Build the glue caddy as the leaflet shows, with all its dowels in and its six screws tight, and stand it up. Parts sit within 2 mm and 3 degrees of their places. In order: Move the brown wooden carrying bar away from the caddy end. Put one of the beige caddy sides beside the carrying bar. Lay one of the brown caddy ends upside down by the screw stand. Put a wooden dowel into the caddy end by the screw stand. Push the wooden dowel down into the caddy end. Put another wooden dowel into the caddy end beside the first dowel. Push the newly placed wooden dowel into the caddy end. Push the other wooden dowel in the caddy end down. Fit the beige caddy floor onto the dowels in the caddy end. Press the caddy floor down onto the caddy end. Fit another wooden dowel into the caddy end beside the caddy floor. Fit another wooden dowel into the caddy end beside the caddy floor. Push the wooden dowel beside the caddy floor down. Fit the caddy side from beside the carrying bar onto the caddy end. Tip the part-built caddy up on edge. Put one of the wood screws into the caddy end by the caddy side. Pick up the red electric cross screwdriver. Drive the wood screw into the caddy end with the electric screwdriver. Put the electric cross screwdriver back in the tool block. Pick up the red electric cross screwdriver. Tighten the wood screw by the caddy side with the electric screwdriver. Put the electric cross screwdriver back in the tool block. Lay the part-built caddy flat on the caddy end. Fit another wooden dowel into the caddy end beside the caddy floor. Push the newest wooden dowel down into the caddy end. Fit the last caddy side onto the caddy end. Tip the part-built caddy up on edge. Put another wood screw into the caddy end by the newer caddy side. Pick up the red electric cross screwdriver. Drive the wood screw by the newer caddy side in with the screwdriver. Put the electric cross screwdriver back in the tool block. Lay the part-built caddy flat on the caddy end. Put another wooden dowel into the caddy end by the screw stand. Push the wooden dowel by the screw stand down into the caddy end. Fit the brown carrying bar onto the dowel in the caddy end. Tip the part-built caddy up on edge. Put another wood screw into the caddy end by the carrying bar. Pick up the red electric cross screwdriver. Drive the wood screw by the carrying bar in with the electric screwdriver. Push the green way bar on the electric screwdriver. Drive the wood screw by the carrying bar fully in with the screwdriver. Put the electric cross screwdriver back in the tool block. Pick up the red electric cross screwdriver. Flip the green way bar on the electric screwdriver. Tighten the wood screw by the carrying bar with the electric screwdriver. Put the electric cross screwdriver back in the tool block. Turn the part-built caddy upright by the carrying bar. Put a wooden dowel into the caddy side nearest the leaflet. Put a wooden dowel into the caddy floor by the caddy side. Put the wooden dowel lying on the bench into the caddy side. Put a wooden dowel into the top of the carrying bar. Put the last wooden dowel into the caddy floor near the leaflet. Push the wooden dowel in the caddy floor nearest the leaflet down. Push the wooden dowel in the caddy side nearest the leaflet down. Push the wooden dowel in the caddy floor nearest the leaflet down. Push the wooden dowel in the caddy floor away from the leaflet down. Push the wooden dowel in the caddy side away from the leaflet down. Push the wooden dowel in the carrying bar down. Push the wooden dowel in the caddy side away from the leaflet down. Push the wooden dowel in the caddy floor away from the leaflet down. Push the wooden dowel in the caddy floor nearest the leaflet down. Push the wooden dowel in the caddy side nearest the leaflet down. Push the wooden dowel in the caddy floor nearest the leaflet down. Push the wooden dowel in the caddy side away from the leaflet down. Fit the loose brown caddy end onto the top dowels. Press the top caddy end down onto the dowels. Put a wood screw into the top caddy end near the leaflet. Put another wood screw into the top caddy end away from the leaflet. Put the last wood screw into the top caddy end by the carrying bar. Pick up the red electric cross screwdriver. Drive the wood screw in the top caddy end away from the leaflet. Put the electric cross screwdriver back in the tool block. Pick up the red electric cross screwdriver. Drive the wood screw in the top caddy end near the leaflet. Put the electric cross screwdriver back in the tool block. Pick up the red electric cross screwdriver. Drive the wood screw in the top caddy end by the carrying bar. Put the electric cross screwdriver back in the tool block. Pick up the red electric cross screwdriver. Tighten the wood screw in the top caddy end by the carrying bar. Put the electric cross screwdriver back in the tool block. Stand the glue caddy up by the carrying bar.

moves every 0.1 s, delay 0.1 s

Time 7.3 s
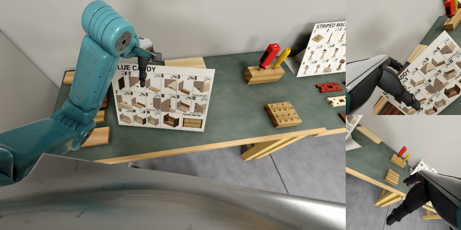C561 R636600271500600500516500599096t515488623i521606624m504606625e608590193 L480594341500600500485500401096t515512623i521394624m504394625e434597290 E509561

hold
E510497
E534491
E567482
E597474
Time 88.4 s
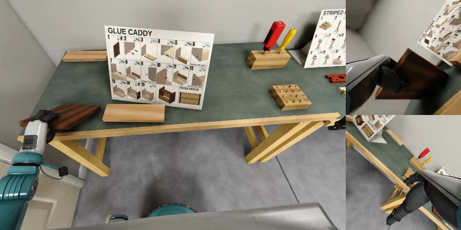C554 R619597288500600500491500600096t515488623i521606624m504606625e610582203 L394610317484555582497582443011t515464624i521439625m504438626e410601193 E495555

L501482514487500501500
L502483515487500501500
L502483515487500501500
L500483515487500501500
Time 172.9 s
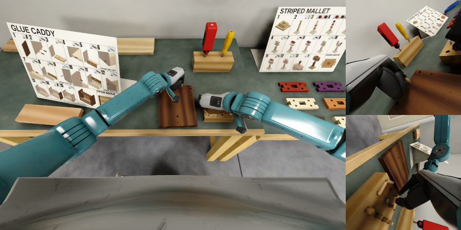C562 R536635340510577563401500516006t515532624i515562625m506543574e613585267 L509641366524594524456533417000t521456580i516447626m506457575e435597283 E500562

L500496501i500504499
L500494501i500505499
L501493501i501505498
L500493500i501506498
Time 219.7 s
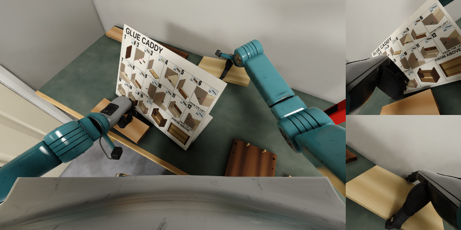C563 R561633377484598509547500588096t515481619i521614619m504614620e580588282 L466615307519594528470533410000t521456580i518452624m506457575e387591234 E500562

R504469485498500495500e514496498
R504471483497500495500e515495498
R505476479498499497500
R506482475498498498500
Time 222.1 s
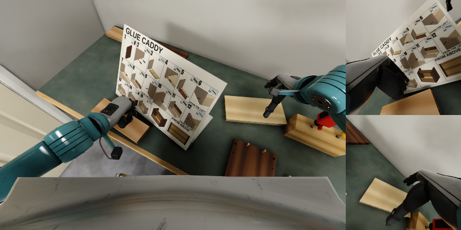C563 R578606317495600503534499594096t516486622i521606624m504607624e620581242 L466615307519594528470533410000t521456580i518452624m506457575e387591234 E500562

hold
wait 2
R499500501 B499500499
R498500503 B498499499
R497500504500499500500 B497498499
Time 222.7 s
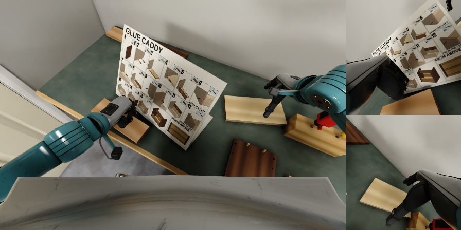C563 R578606317495600503534499594096t515486622i521603625m504607624e620581242 L466615307519594528470533410000t521456580i518452624m506457575e387591234 E500562

R496500505 B496497498
R494500505 B496496498
R493500506 B495495498
R492500508500499500500 B494495497
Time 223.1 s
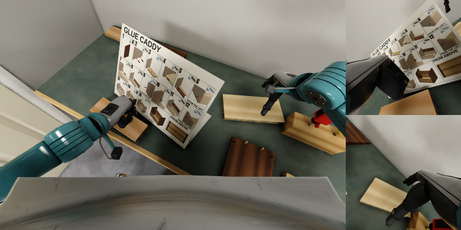C563 R576606319495600502533499594096t515486622i521603625m504607624e618583245 L467615306519594528470533410000t521456580i518452624m506457575e388591234 E500562

R492500509 B493495496
R491500510 B492494496
R489500511500499500500 B492493496
R489500511 B491492496
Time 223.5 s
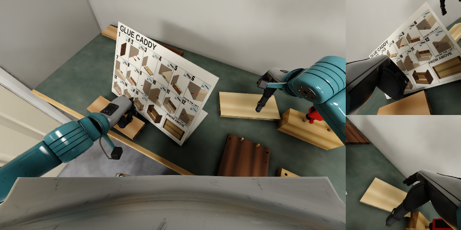C561 R572604325495600502533500594096t515486622i521603625m504607624e614583251 L466613309519594528470533410000t521456580i518452624m506457575e387589237 E500562

R488500512500499500500 B490492496
R487500513500499500500 B490492495
R486499514 B490491495
R486500515500499500500 B489491495
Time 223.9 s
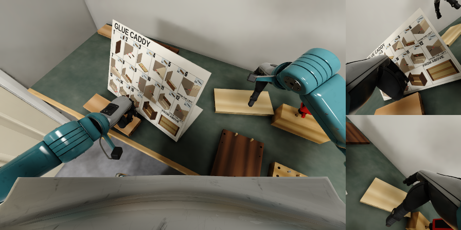C561 R569603335495600502531500595096t515486622i521603625m504607624e611584263 L468611314519594528470533411000t521456580i518452624m506457575e389588242 E500562

R486500515500498500500 B488490494
R484500514 B488490494
R484500514501499500500 B488490494
R483500516501499500500 B488490494
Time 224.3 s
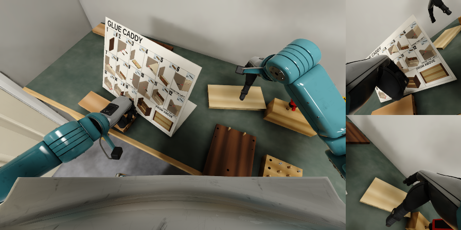C561 R561604337495600501529500596096t515486622i521603625m504607624e604587266 L466612309519594528470533410000t521456580i518452624m506457575e387589237 E500562

R483500516500498500500 B487490494
R483499516 B487489494
R483499515501499500500 B487489494
R483500515501499500500 B488490494
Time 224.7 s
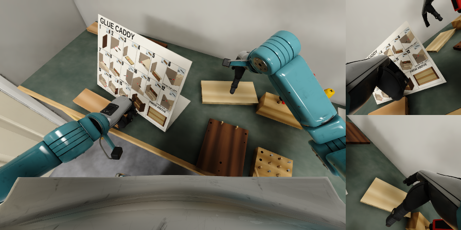C562 R556602345495600502528500596096t515486622i521604625m504607624e599585274 L469611311520594528470533411000t521456580i518452624m506457575e391587239 E500562

R483500515500498500500 B488490494
R483500516 B487490494
R484500515500499501500 B487490494
R484500514500499501500 B488490494
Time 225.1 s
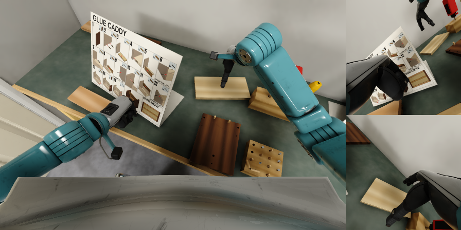C562 R551605348495600501525500597096t516486622i521604625m504607624e594587276 L472613307519594528470533410000t521456580i518452624m506457575e393590234 E500562

R483500514501499500500 B489490494
R484500514501499500500e489495511 B489490495
R485500513500499500500 B489491495
R486500511500499500500 B489491495
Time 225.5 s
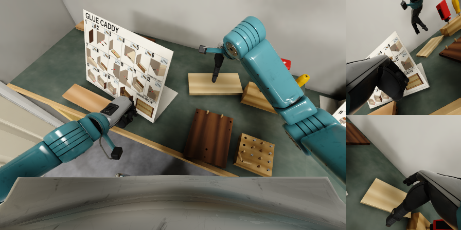C562 R542604356495600502526500596096t516486622i521604625m504607624e584584282 L468613310520594528468533411000t521456580i518452624m506457575e388589239 E500562

R486500511500498500500 B490492495
R487499511 B491492496
R488500510 B492493496
R489500509501499500500 B492494496
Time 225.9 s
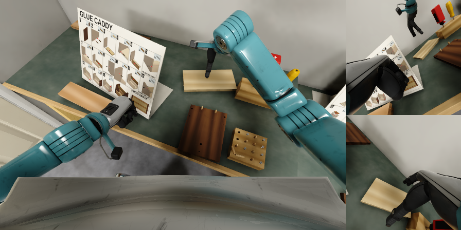C562 R533605362495600501523500597096t516486622i521604625m504607624e577583288 L466613310520594528469533411000t521456580i518452624m506457575e387590238 E500562

R490500508 B492494496
R491500507 B493494497
R492500506 B495495498
R493500506500499500500 B496496498
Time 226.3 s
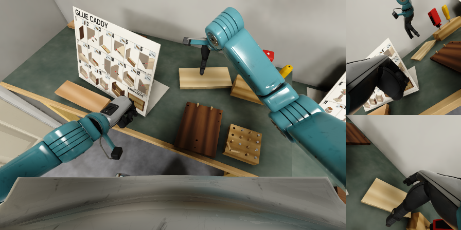C562 R530604364495600501522500598096t516486622i521604625m504607624e574581290 L467612309519594528470533411000t521456580i518452624m506457575e387589237 E500562

R494500505 B496497498
R496500503 B497498498
R497500502 B498498499
R498500502
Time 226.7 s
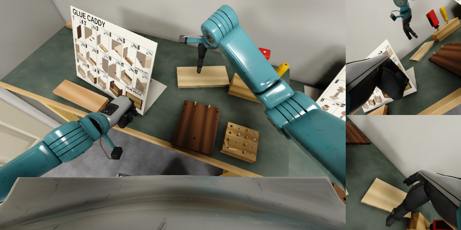C562 R524605366495600501520500598096t516486622i521604625m504607624e569581291 L464613309519594528470533410000t521456580i518452624m506457575e385589237 E500562

B499500500
hold
hold
hold
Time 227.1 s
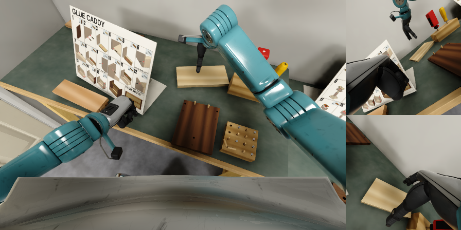C562 R523604367495600501520500598096t516486622i521604625m504607624e568581292 L463613309519594528470533410000t521456580i518452624m506457575e384589237 E500562

hold
Lt499500503i499496501m500500501
Lt498503520i499480504m499499513
Lt496521539i500465504m498483536
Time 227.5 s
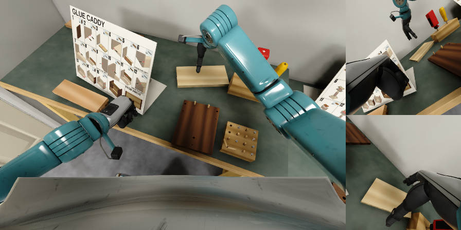C562 R523605367495600501520500598096t516486622i521604625m504607624e568581292 L464613309519594528470533410000t521456581i517452625m506457575e385589237 E500562

Lt495545539i503450500m498459546
Lt496549523i504461497m499448534
Lt498536505i504473495m500458514
Lt499518498m500476502
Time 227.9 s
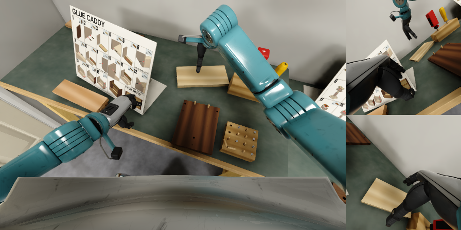C562 R523605367495600501520500598096t516486622i521605625m504607624e568581292 L464613309519594528470533410066t516495626i519407628m504421623e385589237 E500562

Lt500507498m500487500
hold
Rt500501501i500501500m500498501 Lt500499500i500499500m500499500
R500503502500499500500t500498499i500504498m500502499 L503500500t500498501i500501501
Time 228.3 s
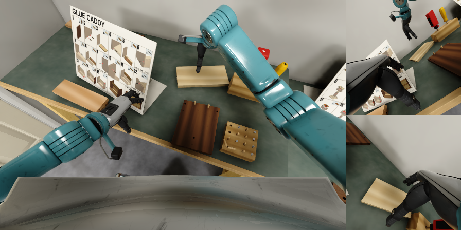C562 R523605367495600501520500598096t516486622i521605625m504607625e568581292 L464613309519594528470533410096t515512623i521396625m504394626e385589237 E500562

R501508504500498500500t500498499i500503498m500499500 L509501501501500501500t500497501i500501500m500500499
R501514507500496499500t500495497i500505497m500505497 L516501502501501502500t500494501i500505501m500504500
R501518510500494499500i500504498m500503499 L521502502501501503500t500494501i500503500m500505500
R501520511500494499500t500495497i500506497m500507497 L524502503502501504500t500494500i500506499m500510500
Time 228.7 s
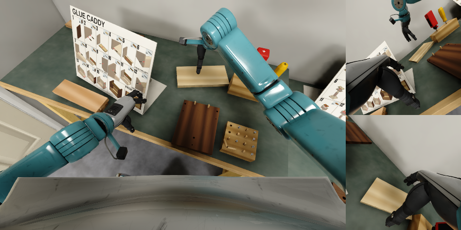C562 R524609369496600501516500599096t516484621i521609622m504609623e568581292 L468613310518594529469533411092t516507624i521403627m504397625e391595240 E500562

R502521511500494498500t500494497i500505497 L525502502502502504500t500496500m500505500
R502521511500493498500i500506496m500506496 L523500502503502502500t500496500i500504498m500505500
R501520511500493499500t499493496i500505496m500505496 L520499502506501500500t500495500i500500499m500505500
R501520510500493499500t500495496i500506496m500506495 L516498502509500498500i500503500m500505500
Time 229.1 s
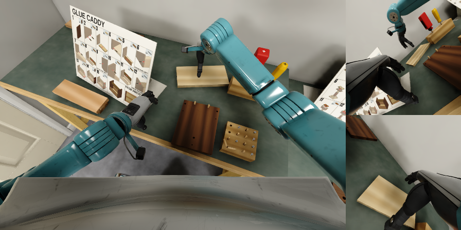C562 R524618374498600500506500600096t516478618i521616618m504616620e567581292 L478614311514593533466536413079t516501625i521408625m504405625e402601242 E500562

R501520509501493499500t499493496i500506496m500506496 L513496501511500496500t500496500m500505500
R501520508501495499500t500496497m500505497 L510494500511500495500i500502500m500501500
R501521507500496499500t500494495i500506495m500506495 L510493501512500495500t500494500i500504500m500502500
R500523507 L509494501512500495500t499500500i501500500m500501500e503502487
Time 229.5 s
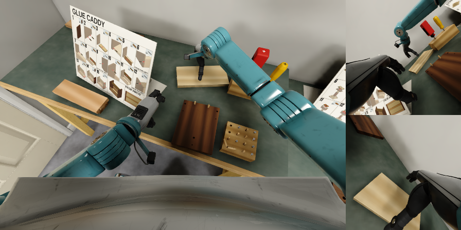C562 R525627378500600500497500600096t515471613i521622614m504623615e565581292 L484611312519586547468551420071t516496625i521411626m504410625e405603236 E500562

R500524507 L509495501512500495500t500496500i500502500m500503500
R501523506 L509495501513500495500t500499500
R501522504 L510495501513500495500t500497500i500502500m500501500
R501521502 L510495501512500495500t500494500i500504500m500502500
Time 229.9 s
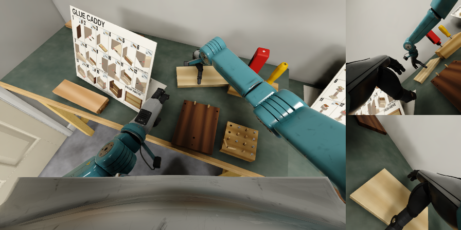C562 R525636380500600500496500600096t515467610i521626610m504627611e562581293 L488609313524576560472565429066t515493625i521413625m504412625e407604231 E500562

R500518500 L510495501512500495500t500498500i500501500m500501500
R500513500 L509496502511500495500t500495500i500504500m500503500
R499509500 L508497502509500496500t500502500i500499500m500501500
R499505500 L506498502507500498500
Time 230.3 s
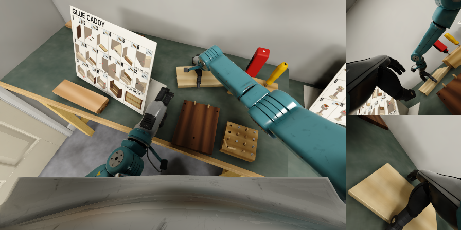C562 R525644381500600500496500600096t515467610i521626610m504627611e558581293 L493606314530561573478579443058t515489625i521416626m504414625e414606223 E500562

L504499500504500498500
L502499500502501499500t500502500
hold
L500500500
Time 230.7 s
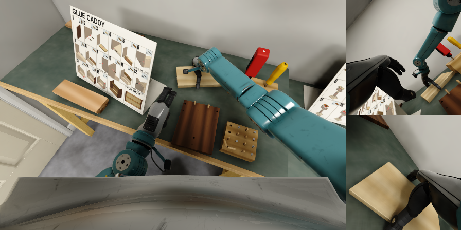C562 R525644381500600500496500600096t515467610i521626610m504627611e558581293 L494605315531556576479583448062t515492625i521415626m504415625e415607222 E500562

hold
Rt500501501
Rt500505504i500495504m500495504
hold
Rt500504503i500495504m500496504
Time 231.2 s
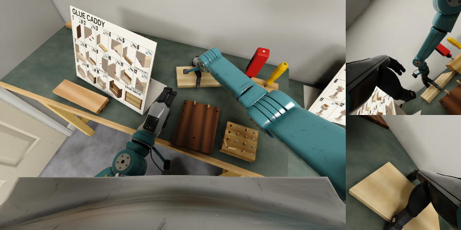C562 R525645381500600500496500600096t515469612i521624612m504624613e558581293 L494606315531556576479583448062t515492625i521415626m504415625e415607222 E500562

Rt500501501i500501500m500501500
Rt500502501i500498501m500499500
hold
Rt500504502i500495502m500496501
Rt500505503i500495503m500496502
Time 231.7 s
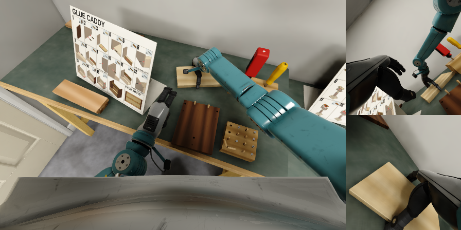C562 R525644381500600500496500600096t515473614i521620615m504621615e558581293 L494606315531556576479583448062t515492625i521415626m504415625e415607222 E500562

Rt500506503i500495503
Rm500498502
Rt500505502i500498501m500498501
Rt500506503i500497502m500497502
Rt500507503i500495503m500497502
Rt500508503i500493503m500497502
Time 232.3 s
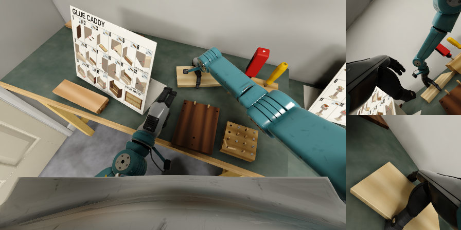C562 R525644381500600500496500600096t515478617i521616618m504616618e558581293 L494606315531556576479583448062t515492625i521415626m504415625e415607222 E500562

Rt500509504i500492504m500496502
Rt500510504i500491504m500496502
Rt500512505i500490504m500495502
Rt500514505i500489504m500495502
Rt500515505i500488504
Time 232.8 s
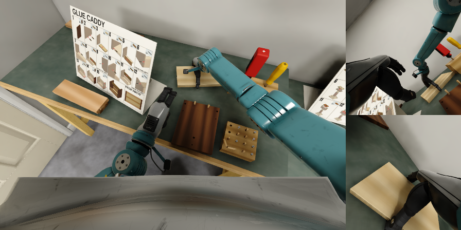C562 R525644381500600501496499600096t515478618i521614619m504613620e558581293 L494606315531556576479583448062t515492625i521415626m504415625e415607222 E500562

Rt501516505i499487504m500494501
Rt501517506i499487505
Rt501518506i499486505m500494502
Rt501519506m500494502
R498502500499499500500t501521506i500485505m500493502
R495502499499497500500
R492502498499494500500t501522506i500484505
R489502497499491500500
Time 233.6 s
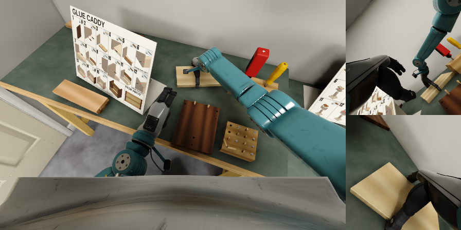C562 R529642378500600501494499600096t515479618i520614619m503613621e562580289 L499604312532556576478583448062t515492625i521415626m504415625e420605220 E500562

R490502496499489500500
R493502495499487500500
R496502495499486500500t498521505
R496502495499485500500
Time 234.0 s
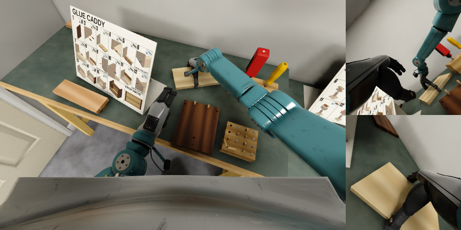C562 R521644380500600501476499597096t518480618i520614619m503613621e559581293 L494606315531556576479583448062t515492625i521415626m504415625e416607222 E500562

R496501495499485500500t496521505
R496501495499485500500
R496501495499485500500t495520506i501482506m502492502
R496501496499486500500
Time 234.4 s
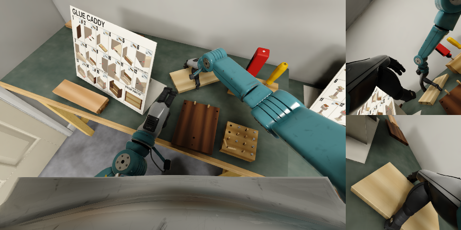C562 R519644378499600501456499590096t516480618i520615619m503614621e561581293 L494606315531556576479583448062t515492625i521415626m504415625e415607222 E500562

R496502496499486499500
R496502495499486499500
R496502495499487500500
R497502495499489500500
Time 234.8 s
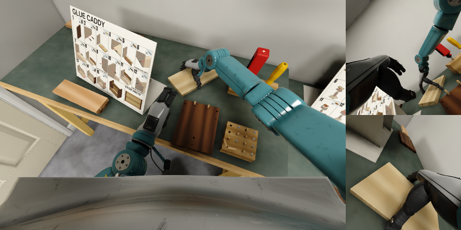C562 R518644377499600501442499581096t514479618i521614619m504613621e561580294 L494606315531556576479583448062t515492625i521415626m504415625e415607222 E500562

R497502496499492499500
R498502497499494499500
hold
R499502498
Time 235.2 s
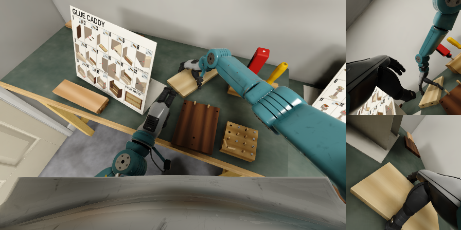C562 R517644376499600502434498575096t514479618i521614619m504613621e560579294 L494606315531556576479583448062t515492625i521415626m504415625e415607222 E500562

hold
hold
R500499498498498501500
R501496499496498503500
R502491500495498505500t500522506m500493501
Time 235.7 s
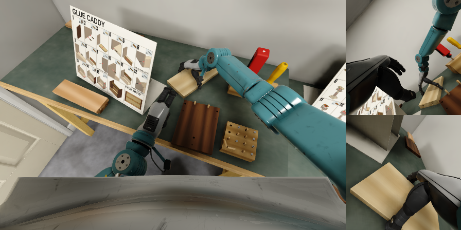C562 R517644375498600499433499575096t514479618i522613619m504613621e560578295 L494606315531556576479583448062t515492625i521415626m504415625e415607222 E500562

R501486501494498506500
R500483501493497507500
R499483499492495508500t502521506i499484505
R498484495492494508500
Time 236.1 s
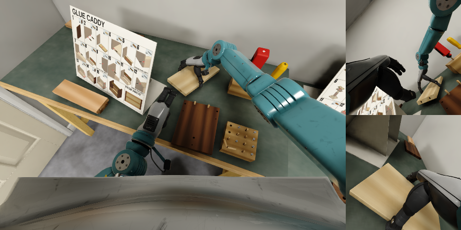C562 R517639375489599489431500572096t513479618i522613620m504613621e558572299 L494605315531556576479583448062t515492625i521415626m504415625e415607222 E500562

R497485490493493507500
R496486485493492506500
R496487481493491506500
R494488478493491505500
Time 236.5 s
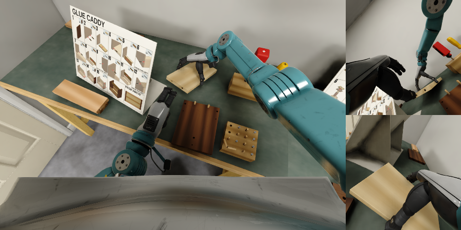C562 R515632369481595477423499564096t514479618i521613620m504613621e559571300 L494606315531556576479583448062t515492625i521415626m504415625e415607222 E500562

R492490476493490504500
R490491475494489504500
R490492475495489503500t502521506i499483505 L500501501
R490494476495490502500e506505496 L501503504
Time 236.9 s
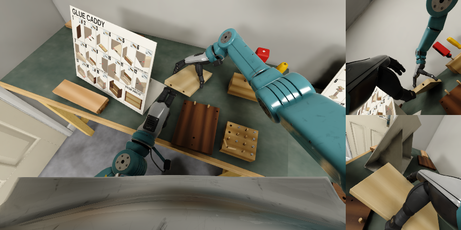C562 R512629360479592467415500553096t514479618i521613620m504613621e561573298 L494606315531556576479583448062t515492625i521415626m504415625e415607222 E500562

R491495478495491502500 L503506509
R492496481496493502500 L505510514
R493496483498494501500 L507513517e511504512
R495497487499496501500 L509515518e512504514
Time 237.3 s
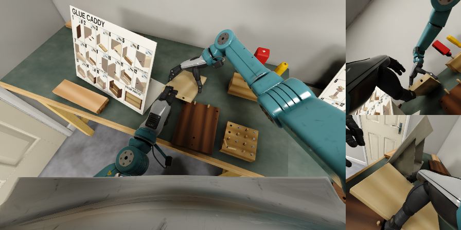C562 R508627350481589459409500542096t515479618i521613620m504613621e563576296 L495608318531556576479583448062t515492625i521415626m504415625e418608224 E500562

R497498490499498501500 L509515520e513504515
R499498495499499500500 L509515522e514503516
L509515521t500498500i500502500m500502500e514502516
L507513518t500497500m500501500e511502515
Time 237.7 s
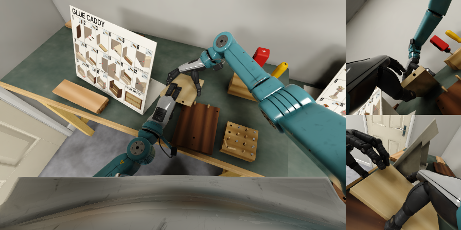C562 R507626346482588457407500538096t515479618i521613620m504613621e564578294 L500615328531556577479583448062t515492625i521415626m504415625e425609232 E500562

L505510514t500499500m500502500e508501512
L504507509m500501500e506501508
R500499500 L502505505t500496500i500503500m500502500e504500505
L501503502500499500500t500499500i500502500m500502500e502500503
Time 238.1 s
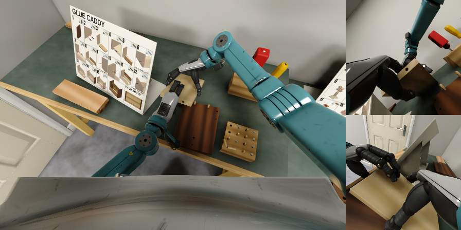C562 R507626346482588457407500538096t515479618i521613620m504613621e564578295 L502619334531556576479583448059t515490625i521416626m504416625e427610236 E500562

Lt500499500m500501500e501500502
Lt500495500i500504500m500503500
Lt500499500i500501500m500501500
L500500500t500493499i500505499m500503499
L501503501t500497500i500504500m500505500
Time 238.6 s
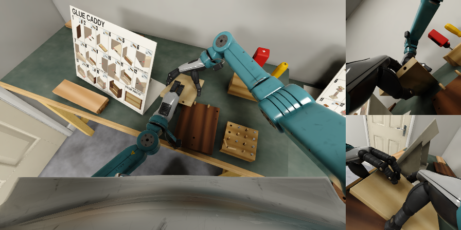C562 R507626346482588457407500538096t515479618i521613620m504613621e564578295 L502620334531556577479583448051t515486625i521420626m504419625e428610236 E500562

L502505503t500494500i500507500m500508500
L501504502t500491500i500510500m500511500
Lt500490498i500506499m500502499
Lt502475493i500515496m500507498
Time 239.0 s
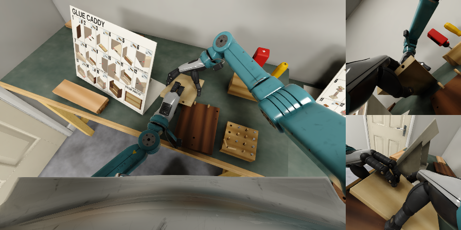C562 R507626346482588456407500538096t515479618i521613620m504613621e564578295 L502621335531556577479583448033t516478624i521430625m504429625e428610237 E500562

Lt500499500i500502500m500504500
Lt499504502i500496501m500503501
Lt499503501i500501500m500499500
Lt501482494i499513496m500505498
